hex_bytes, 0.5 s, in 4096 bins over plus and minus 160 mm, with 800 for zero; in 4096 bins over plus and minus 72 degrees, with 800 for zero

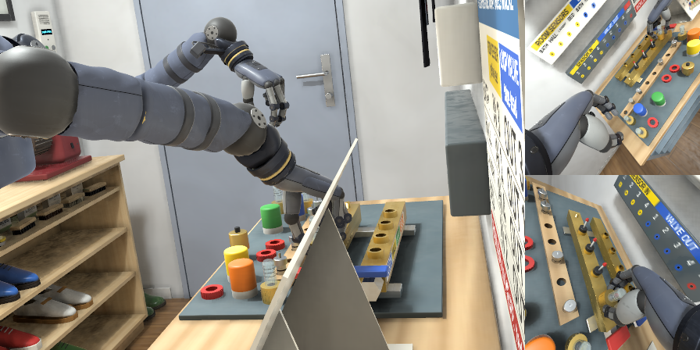R 40 319 949, 0 100 0, 90 0 43, 26, tips 15 28 124, 23 69 125, 6 68 125, -9 40 63, -21 39 57. L -18 186 1404, 0 100 0, -80 0 61, 31, tips 15 -23 124, 24 -70 125, 7 -70 125, -10 -40 66, -21 -39 60. Base. Camera 399, -3 21 98, 99 14 0

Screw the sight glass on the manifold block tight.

8007FF7FF807801CF6E688058107FA8007D67F48007D97F27F48017C880980E7DC800800800800800800AC3800800800800800800800800800800800800800800800800800800
